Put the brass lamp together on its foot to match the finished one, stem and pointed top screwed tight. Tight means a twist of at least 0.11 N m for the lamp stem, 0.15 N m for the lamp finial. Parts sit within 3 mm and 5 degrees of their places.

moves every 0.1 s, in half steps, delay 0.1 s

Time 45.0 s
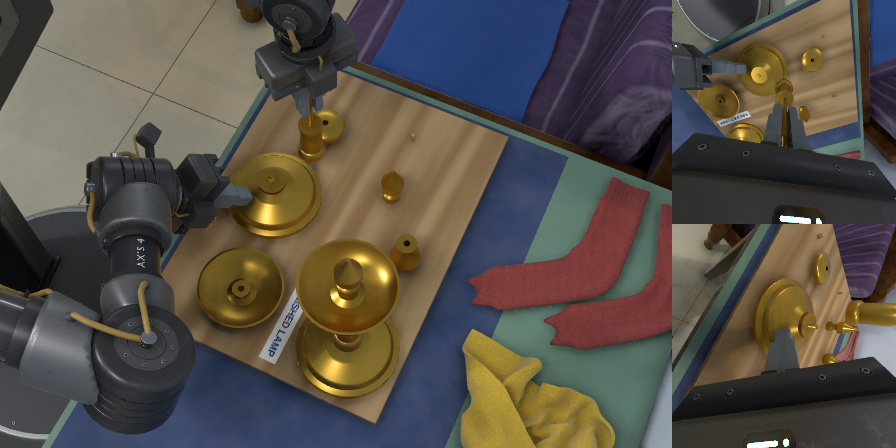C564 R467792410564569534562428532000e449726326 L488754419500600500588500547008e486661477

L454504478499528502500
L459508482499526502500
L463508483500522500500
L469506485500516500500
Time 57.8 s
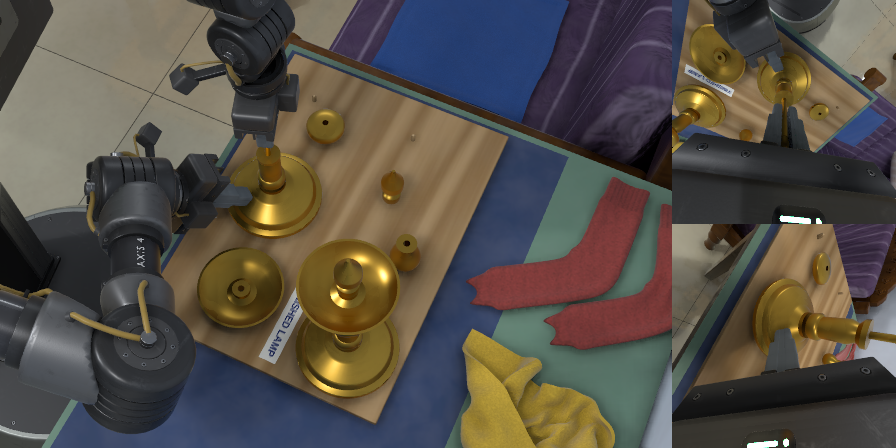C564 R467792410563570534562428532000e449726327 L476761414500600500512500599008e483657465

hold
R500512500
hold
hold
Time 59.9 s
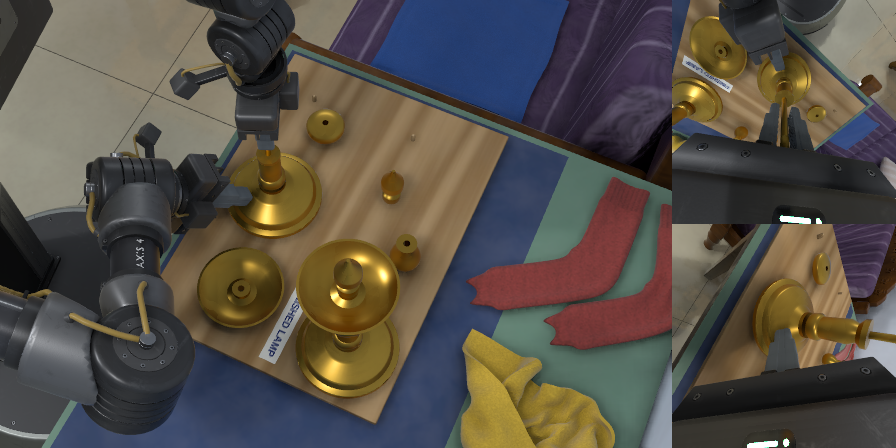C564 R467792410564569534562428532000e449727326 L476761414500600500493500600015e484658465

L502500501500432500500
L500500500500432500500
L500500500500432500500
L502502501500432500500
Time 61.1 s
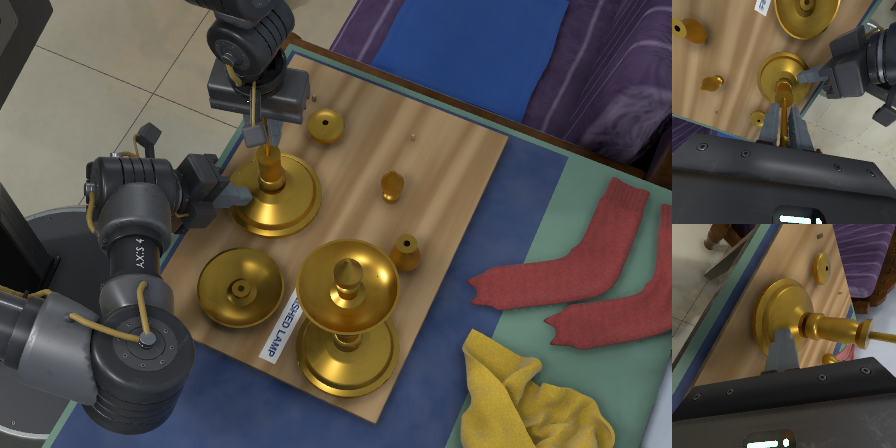C564 R467792410564569534562428532000e449727326 L476761413500600500401500517015e486663467

L500500500500432500500
L502500501500432500500
L502500501500432500500
L502502501500432500500
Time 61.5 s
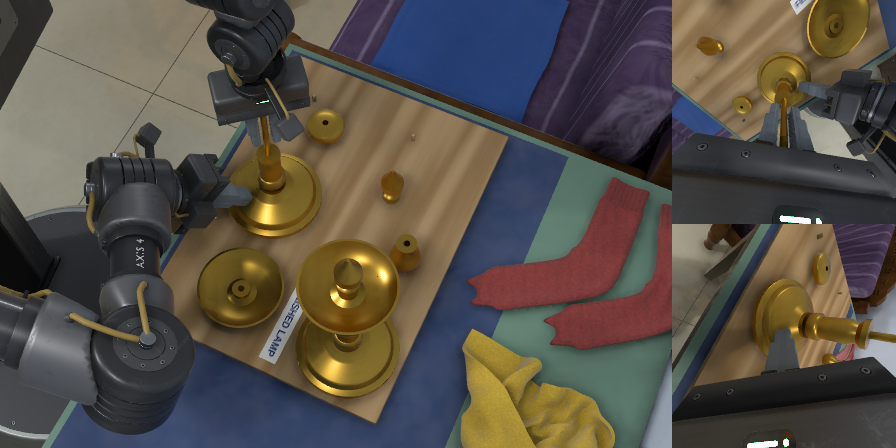C564 R467792410564569534562428532000e449727326 L476761413500600500406500465015e487665468

L500502500502432501500
L500502500502432501500
L501500498500432500500
L502500501501432498500
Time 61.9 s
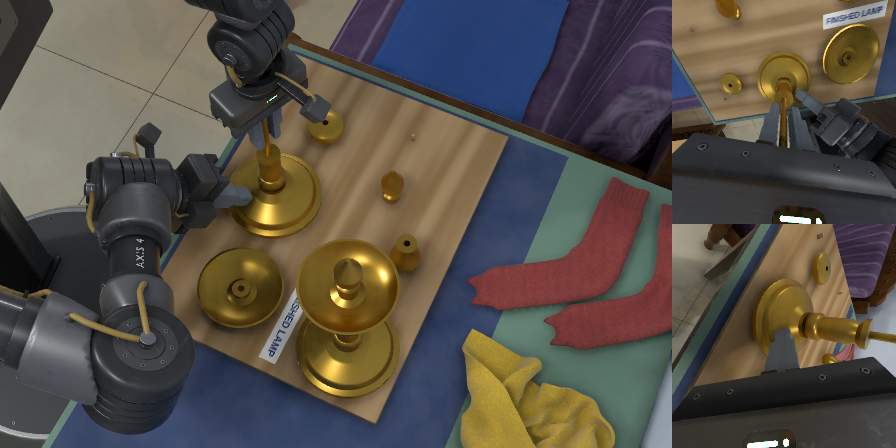C564 R467792410564569534562428532000e449727326 L475761413499600501428500431015e488667468

L502502501500432500500
L502502501500432500500
L504500501500432500500
L504500501500440500500
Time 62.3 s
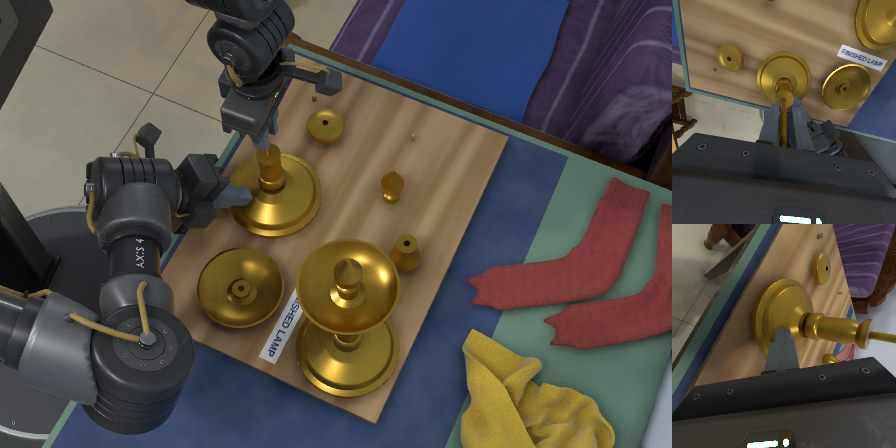C564 R467792410564569534562428532000e449727326 L476761413500600501467500406015e489669468

L502502499500462500500
hold
hold
hold
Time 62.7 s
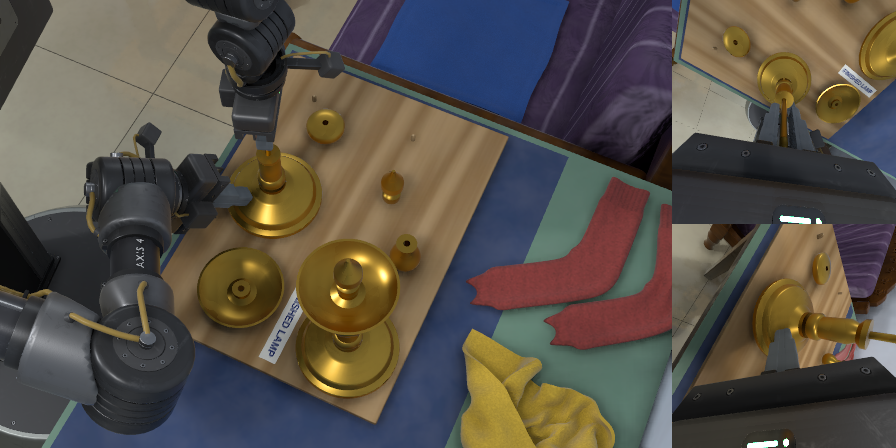C564 R467792410564569534562428532000e449727326 L476761413500600501489500401015e489670468

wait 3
L500500500500500500485
hold
L502500501
hold
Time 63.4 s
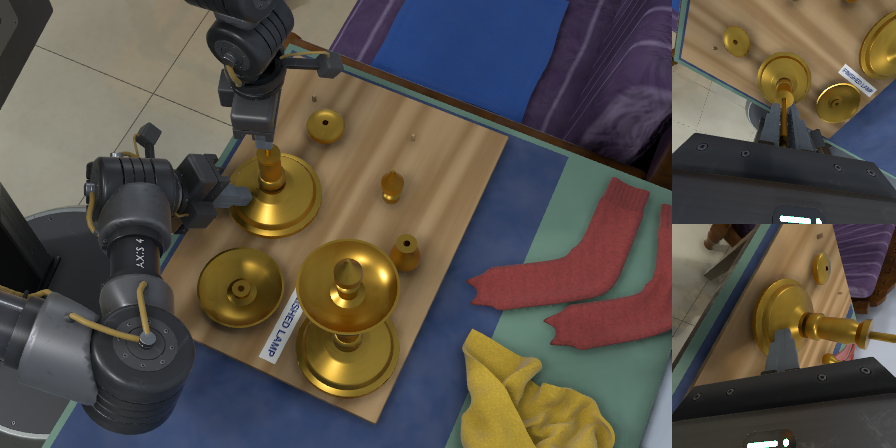C564 R467792410564569534562428532000e449727326 L475761413500600501488501401008e489670468

hold
hold
hold
hold
hold
hold
hold
hold
hold
L502500501500500500500
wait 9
L502500501500510500500
L502500501499540502500
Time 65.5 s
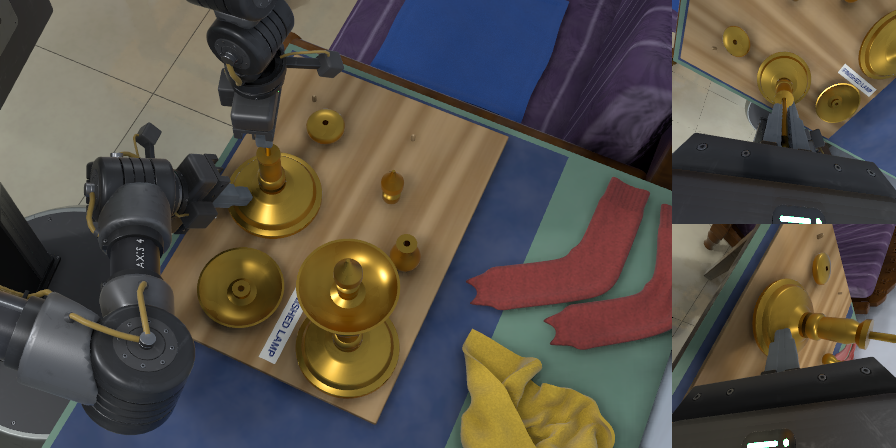C564 R467792410564569534562428532000e449727326 L476761413500600500488500401008e489670469

L502500501499570502500
L502500501499584502500
L502500501499588502500
L502500501499588502500
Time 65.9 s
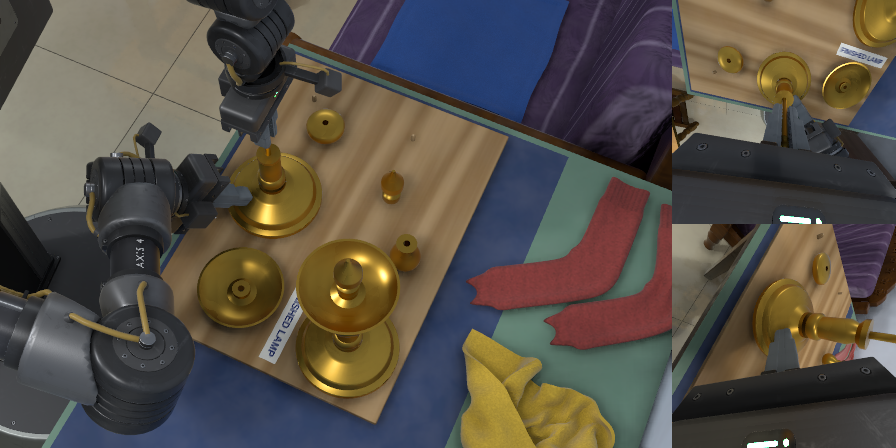C564 R467792410564569534562428532000e449727326 L476761413500600500446500416008e489669469

L502500501499588502500
L502500501499588502500
L502500501499588502500
L502500499501588502500
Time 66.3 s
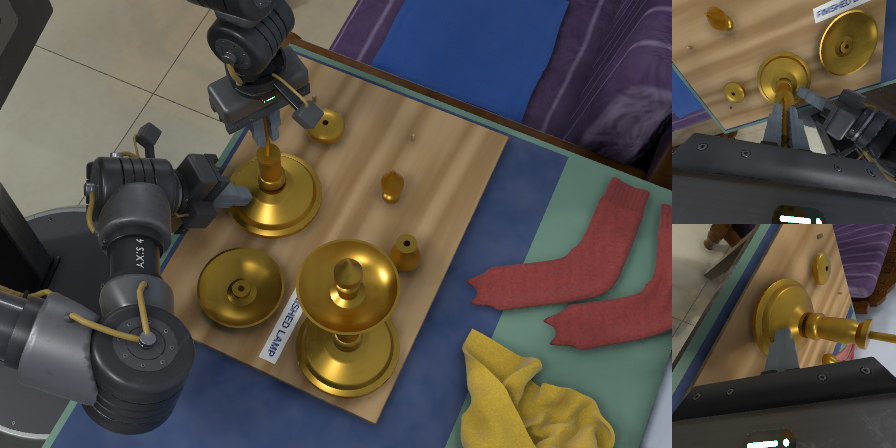C564 R467792410564569534562428532000e449727326 L476761414500600500411500454008e489669469

L502500499501588502500
L502500501501588502500
L500500500501588502500
L501500498501588502500
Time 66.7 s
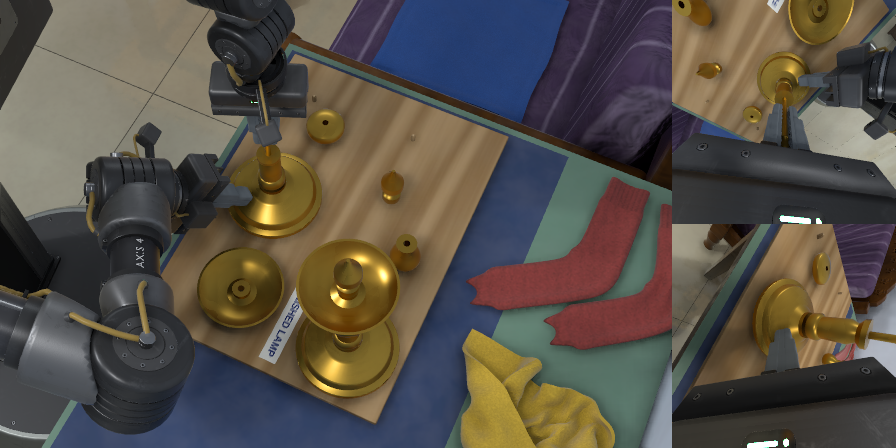C564 R467792410564569534562428532000e449727326 L476761414500600500401500512008e488668468

L501500498501588502500
L502500501501588502500
L502500501502588501500
L502500501502588501500
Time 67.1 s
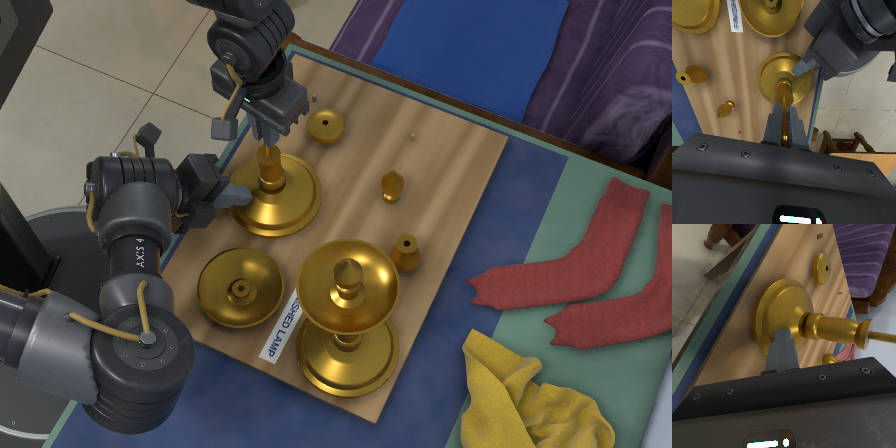C564 R467792410564569534562428532000e449727326 L476761414500600500430500571008e488666468

L502500501502590501500
L502500501502588501500
L502500501502588501500
L502500501502578501500
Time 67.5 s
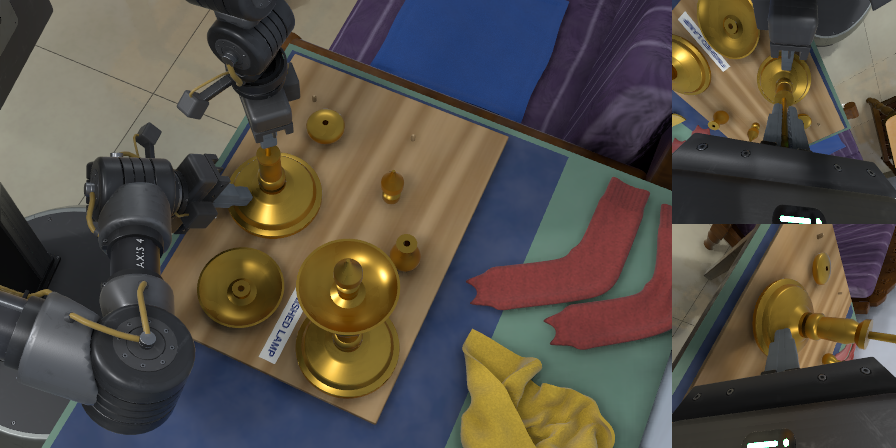C564 R467792410564569534562428532000e449727326 L476761414500600500483500598008e487666468

L502500501502548501500
L502500501502518501500
L502500501502504501500
hold
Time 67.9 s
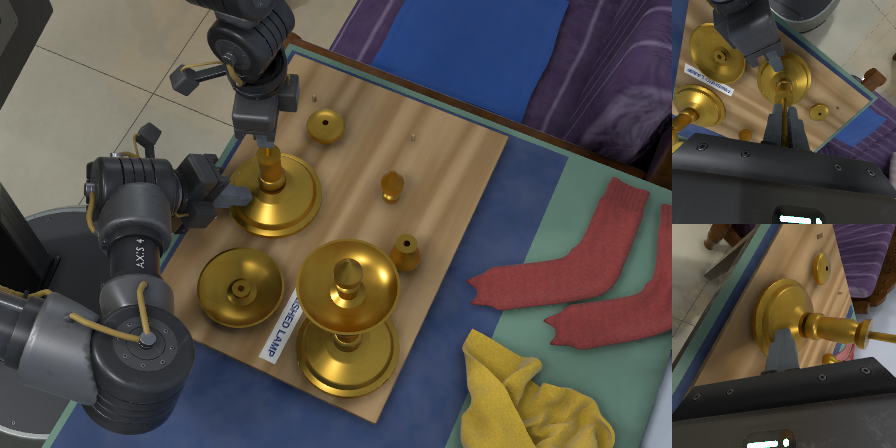C564 R467792410564569534562428532000e449727326 L476761414500600500511500599008e487665468

hold
R498510499 L502500501500500500514
L502500501500500500507
R498512499
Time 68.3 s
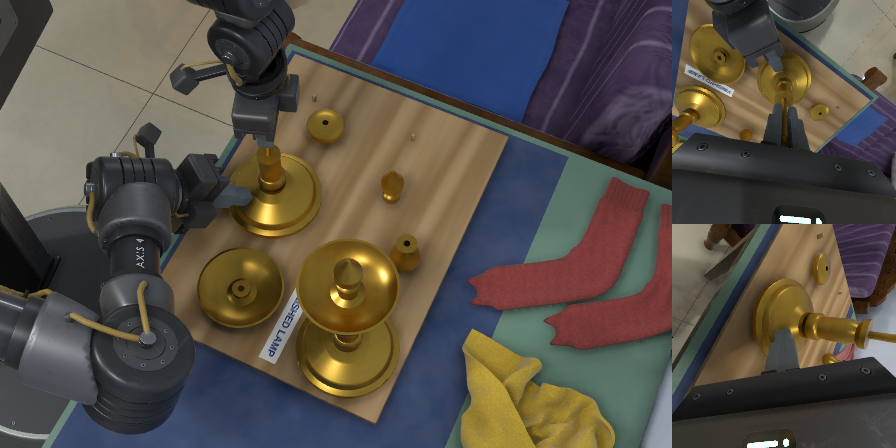C564 R467792410564569534562428532000e449727327 L476761414500600500512500599015e487665468

hold
hold
hold
hold
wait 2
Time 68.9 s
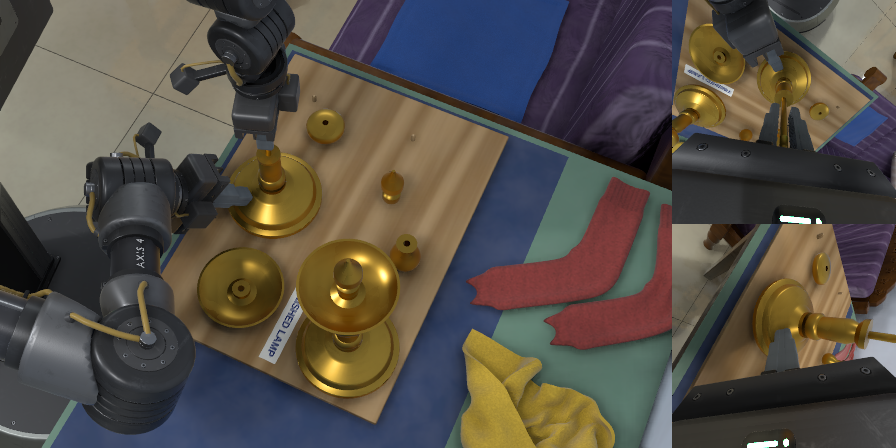C564 R467792410564569534561428532000e449727326 L476761414500600500512500599015e487665468

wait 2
L500502500500492500500
L500502500500470500500
L500502500500446500500
L502500499500434500500
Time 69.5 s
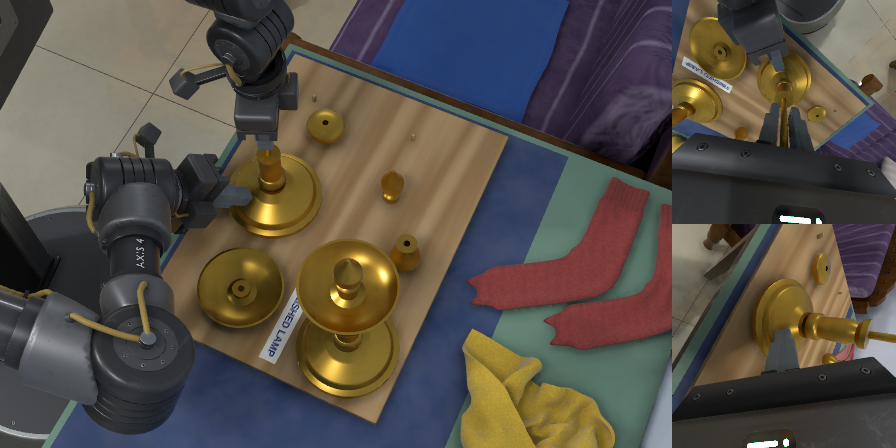C564 R467792410564569534561428532000e449727326 L476761414500600500500500600015e487665468

L502500499500432500500
L502500499500432500500
L500500500500432500500
L500500500500432500500
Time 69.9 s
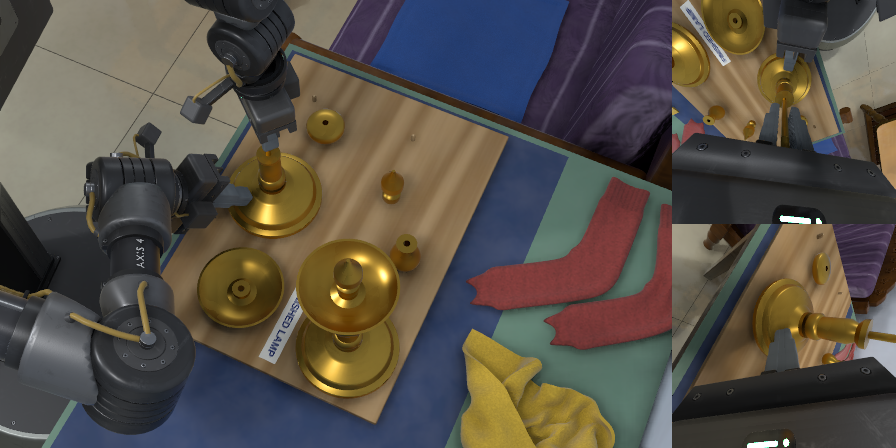C564 R467792410564569534561428532000e449727326 L476761413500600500455500589015e488667468

L500502500500432500500
L500502500500432500500
L502500501500430500500
L502500501500432500500
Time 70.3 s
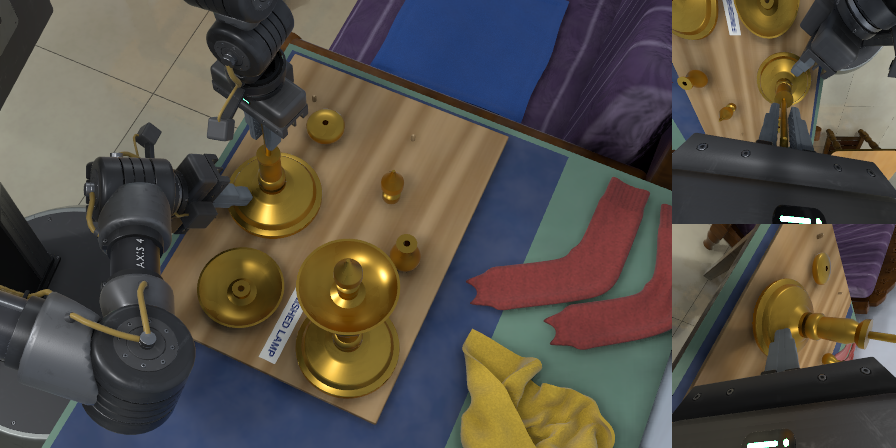C564 R467792410564569534561428532000e449727326 L475761413500600501420500559015e489669468

L502500501500432500500
L500502500500432500500
L500502500500432500500
L502502501500432500500
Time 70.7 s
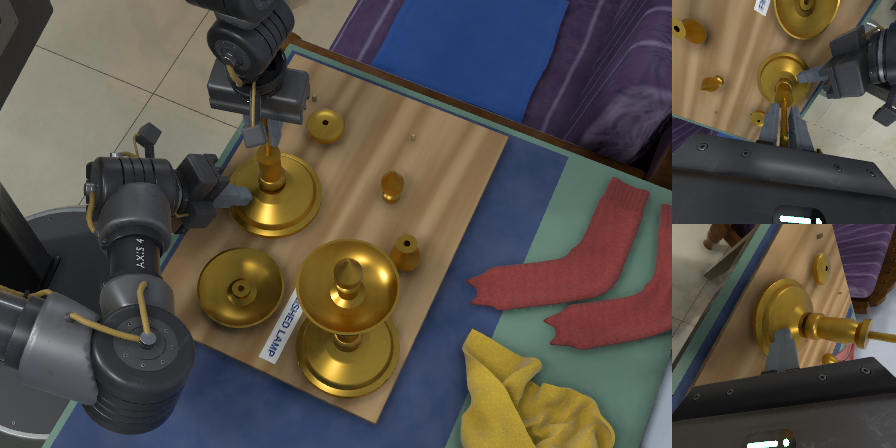C564 R467792410564569534561428532000e449727326 L475761414500600501401500517015e489670469

L502500499500432500500
L502500499500432500500
L502500501500432500500
L502500501500432500500
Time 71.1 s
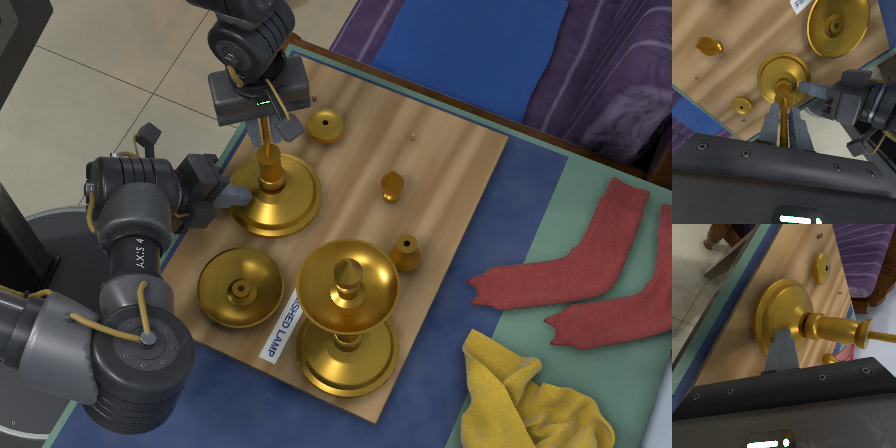C564 R467792410564569534561428532000e449727326 L476761413500600500406500465015e490673469

L500500500500432500500
L500502500502432501500
L502502501502432501500
L502500499500432500500
